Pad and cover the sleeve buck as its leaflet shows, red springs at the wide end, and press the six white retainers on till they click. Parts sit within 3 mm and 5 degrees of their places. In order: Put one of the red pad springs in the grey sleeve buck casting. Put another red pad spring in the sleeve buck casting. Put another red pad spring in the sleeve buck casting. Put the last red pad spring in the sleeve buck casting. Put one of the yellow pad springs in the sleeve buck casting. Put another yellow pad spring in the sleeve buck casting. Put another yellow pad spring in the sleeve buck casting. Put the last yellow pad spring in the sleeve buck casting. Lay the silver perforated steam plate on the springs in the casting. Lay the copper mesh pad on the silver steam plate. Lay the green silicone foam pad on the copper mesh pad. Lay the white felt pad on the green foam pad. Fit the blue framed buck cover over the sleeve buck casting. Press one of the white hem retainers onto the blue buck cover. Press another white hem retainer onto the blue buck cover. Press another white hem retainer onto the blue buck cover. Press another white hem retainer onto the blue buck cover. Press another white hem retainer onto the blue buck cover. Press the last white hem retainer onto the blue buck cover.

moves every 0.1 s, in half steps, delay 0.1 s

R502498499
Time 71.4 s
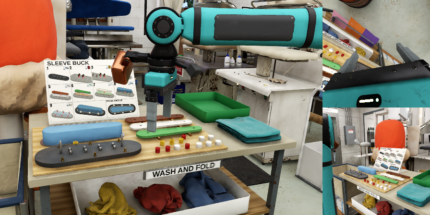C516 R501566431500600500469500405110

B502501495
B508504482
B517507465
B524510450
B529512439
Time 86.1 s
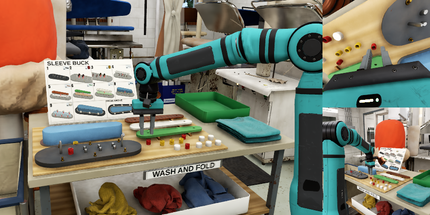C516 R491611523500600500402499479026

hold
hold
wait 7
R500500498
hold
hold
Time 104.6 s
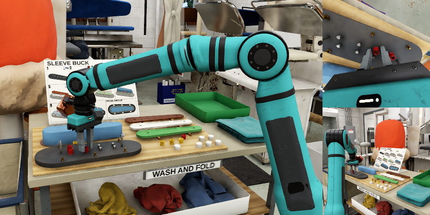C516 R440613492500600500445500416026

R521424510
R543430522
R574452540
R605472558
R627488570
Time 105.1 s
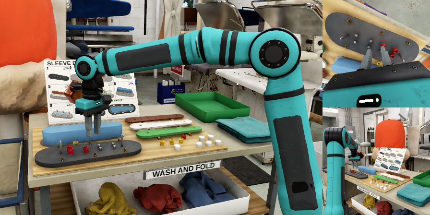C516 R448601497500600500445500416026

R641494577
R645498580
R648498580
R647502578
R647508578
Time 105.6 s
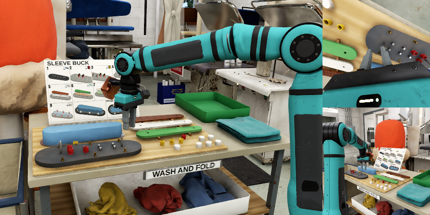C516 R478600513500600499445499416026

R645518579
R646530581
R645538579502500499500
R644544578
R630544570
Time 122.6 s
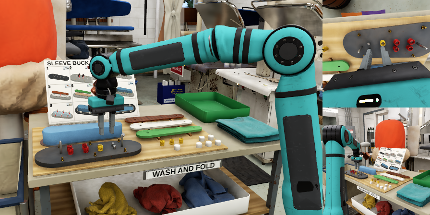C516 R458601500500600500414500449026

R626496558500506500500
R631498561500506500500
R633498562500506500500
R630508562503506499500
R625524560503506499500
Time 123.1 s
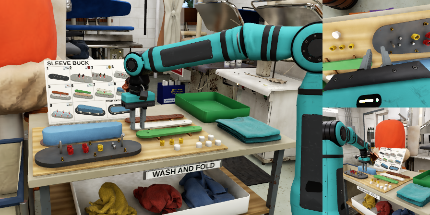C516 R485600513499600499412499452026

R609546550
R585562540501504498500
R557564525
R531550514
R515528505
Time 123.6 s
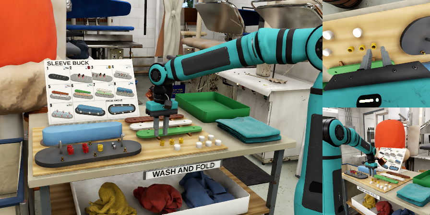C516 R504611522500600500411500455026

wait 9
R501498498
hold
hold
R501508498
R501520498
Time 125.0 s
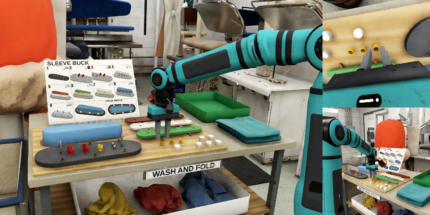C516 R505614523500600500411500455026

R501528498
R501528498
R501518498
R503508499499500502485
hold
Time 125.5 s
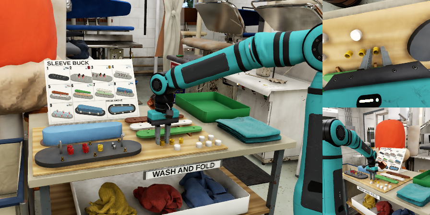C516 R505619523500600500411500455026

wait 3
R501498498500500500492
R501496498
R500488500
R496476498
R485450495
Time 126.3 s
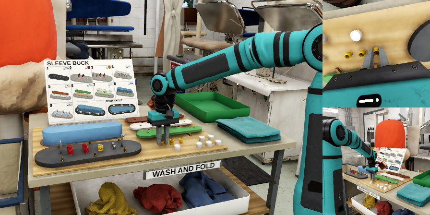C516 R506619523499600500411499455017

R469424487
R438408476
R410408466
R381430456
R366454451
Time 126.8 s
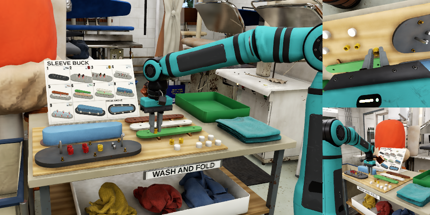C516 R496604519499600500411500455017

R359478447
R357492446
R361508446
R370522451
R393544460
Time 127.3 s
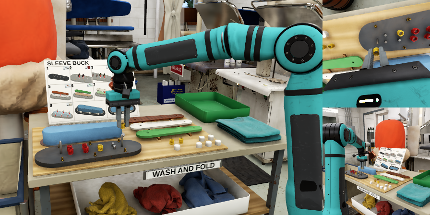C516 R466599509500600500411500455017

R417558469
R451554482
R476538490
R493518496
hold
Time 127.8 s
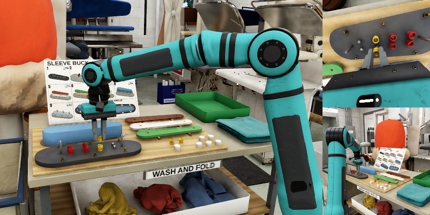C516 R449609502500600500411500455017

hold
hold
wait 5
R504496502
hold
hold
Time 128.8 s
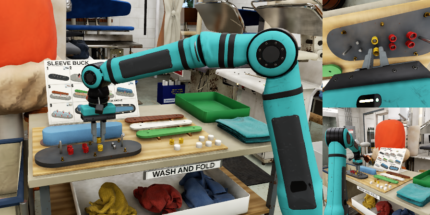C516 R449610502500600500411499455017

hold
R503498499
R504500497
R504504497
R504506497
R503510499
R503514499
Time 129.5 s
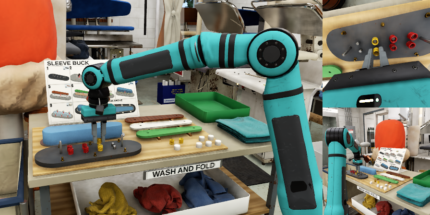C516 R449611502499600500411499455017

R502516501
R502516501
R502510501
hold
hold
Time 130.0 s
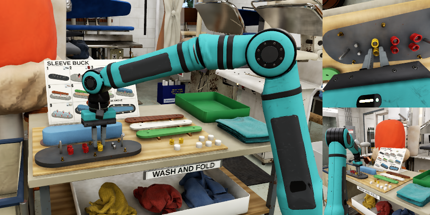C516 R449615502500600500411499455017

hold
hold
R503496499501500498515
R503496499501500498509
hold
R502498501
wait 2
R502492501
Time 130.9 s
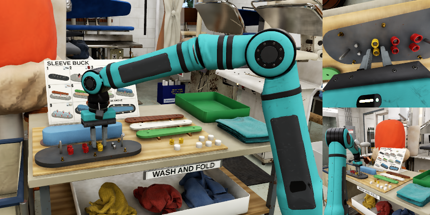C516 R449615502500600500411500455026

R503484499
R504464500
R506438501
R521426506
R542432514499502502500
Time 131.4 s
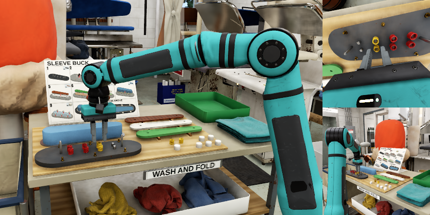C516 R450606502500600500411500455026

R576450527499504502500
R607472540500504500500
R634490550500506500500
R648506553
R653518555500506500500
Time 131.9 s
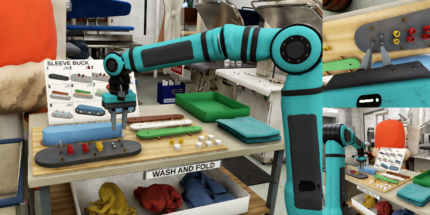C516 R469600510500600500409499458026

R653530555501506498500
R653538556501506498500
R649544555501506498500
R636544548
R612540538503504499500
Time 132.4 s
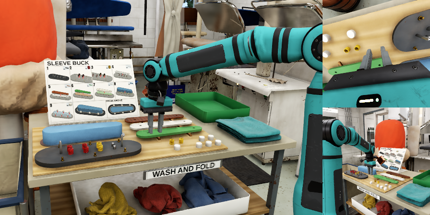C516 R502608522499600499407499462026

R580532527
R545522516
R520512508
hold
hold
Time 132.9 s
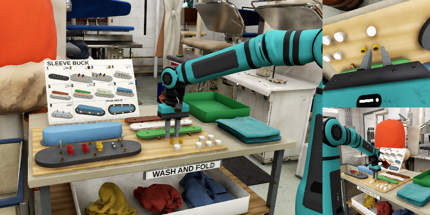C516 R515614527500600500407500463026

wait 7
R501498496
hold
hold
R501498498
hold
hold
R501508498
R501518498
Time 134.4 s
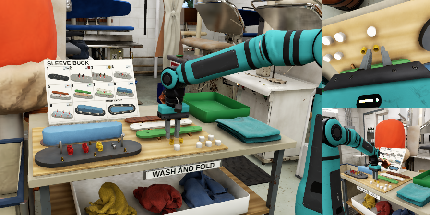C516 R515614526500600500407500463026

R500526500
R502526501
R502518501
R503508499500500500485
hold
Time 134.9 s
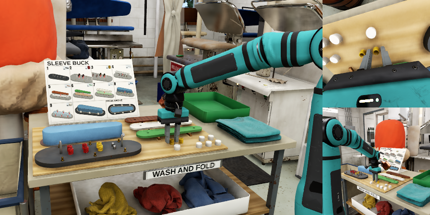C516 R515619526500600500407500463026

R501498498
hold
R501498498500500500492
hold
R501496498
R501490498
R497478497
R482450491500504500500
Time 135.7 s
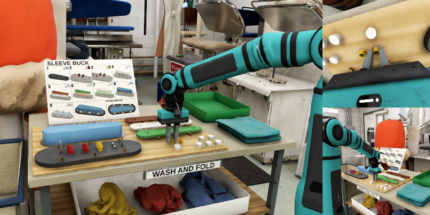C516 R515618526500600500407500463017

R461424480500506500500
R426408463500512500500
R396408448500516500500
R370430435500518500500
R359454430497520501500
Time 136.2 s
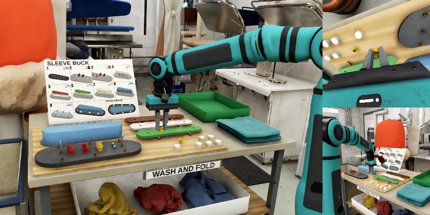C516 R501602520500600501404501470017

R355478427498520501500
R357492428498520501500
R371508436500518502500
R392522446500516502500
R425544461500512502500
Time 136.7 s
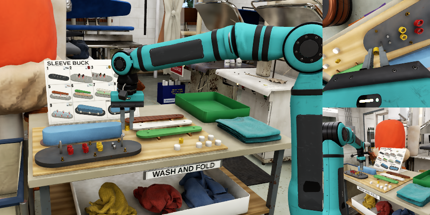C516 R471599505500600501401501484017

R457558478
R481554490
R494538497
R500518500
hold
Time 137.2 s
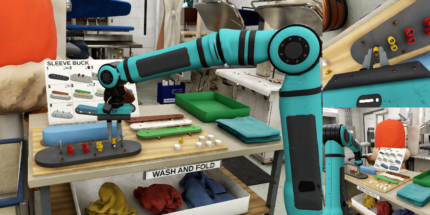C516 R463609501500600500401500488017

hold
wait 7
R504496500
hold
hold
R502498500
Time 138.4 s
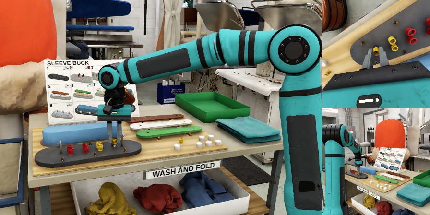C516 R463610501500600500401500488017

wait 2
R502498498
R502500498
R502504498
R502506500
R502510500
R502514500
R502516498
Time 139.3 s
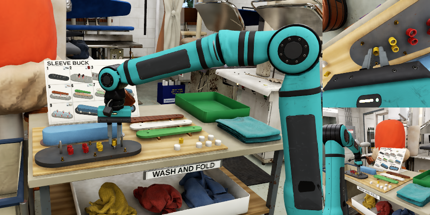C516 R463611501500600500401500488017

R502516498
R502510498
hold
R502500500
hold
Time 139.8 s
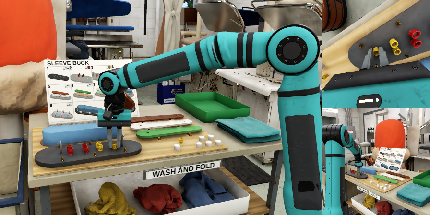C516 R463615501500600500401500488017

hold
R502498500500500500515
R502498500500500500509
hold
hold
hold
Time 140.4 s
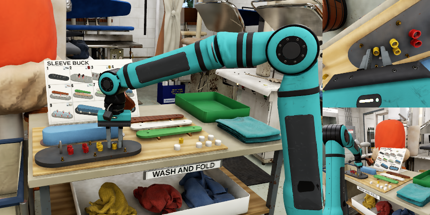C516 R463615501500600500401500488026

hold
R502492500
R502484500
R502464500
R502440500
R508426501
R517430506
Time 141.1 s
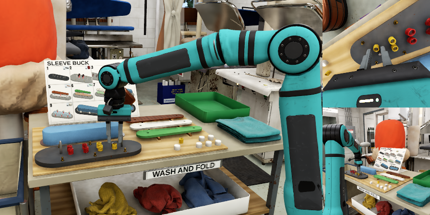C516 R463608501500600500401500488026

R538450516500498500500
R563472529500496500500
R592488543500492500500
R614496553500490500500
R627502558500490500500
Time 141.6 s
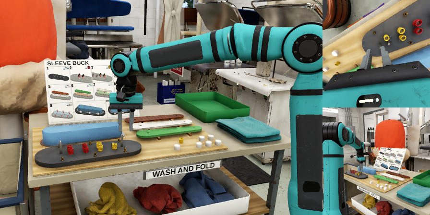C516 R475600507500600500401500485026

R634508561500490500500
R635518562500490498500
R637530562500488498500
R633538560500488498500
R628544558502490498500
